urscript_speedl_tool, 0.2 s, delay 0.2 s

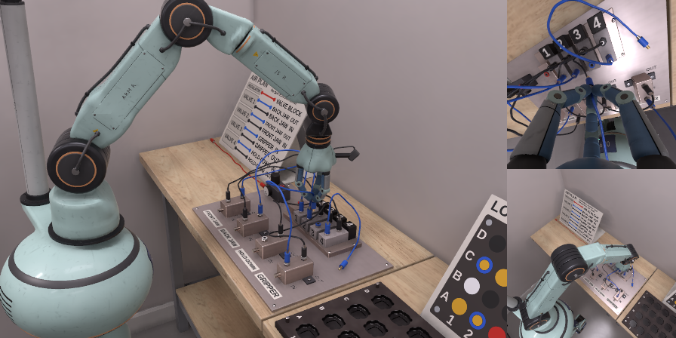R 141 612 1101, -2 99 11, -48 9 -87, 2, tips 0 -9 147, 8 5 147, -8 5 147. Camera 755, -1 44 90, 100 2 0

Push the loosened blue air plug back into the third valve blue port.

speedl(in_tool([0.011, -0.019, 0.013, -0.22, -0.02, -0.49]), a=5)
rq_move(254)
set_thumb([0.000, 0.000, 0.000])
set_index([0.000, 0.000, 0.000])
set_middle([0.000, 0.000, 0.000])
